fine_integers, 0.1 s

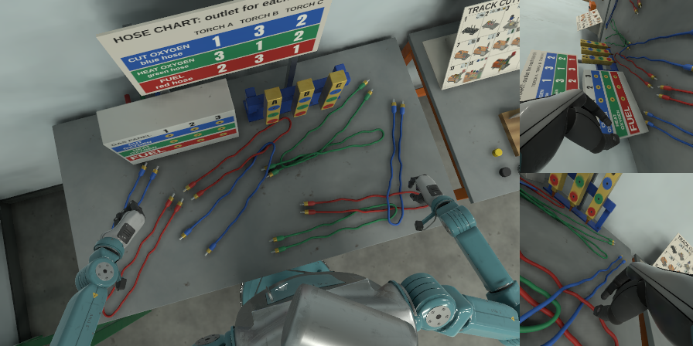R 306 -438 50, 6 4 -100, 99 -13 5, 6, tips 15 32 125, 16 62 125, 6 44 74. L 444 397 256, 57 31 -76, -47 88 0, 9, tips 15 -29 125, 15 -63 126, 6 -44 75. Base. Camera 264 85 1274, 18 -5 -98, -26 -96 0
30595,-43848,4981,23555,20660,1143,639,1517,3153,12460,1560,6196,12499,616,4387,7409,44393,39744,25645,-5992,23796,2187,946,1482,-2922,12456,1513,-6344,12574,642,-4392,7460,0,0,0

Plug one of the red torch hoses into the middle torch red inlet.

30411,-44421,2463,23593,20593,1075,674,1510,3123,12421,1540,6240,12502,612,4375,7405,44377,39739,25634,-5992,23797,2186,986,1477,-2926,12412,1492,-6393,12580,628,-4405,7389,-11,24,1
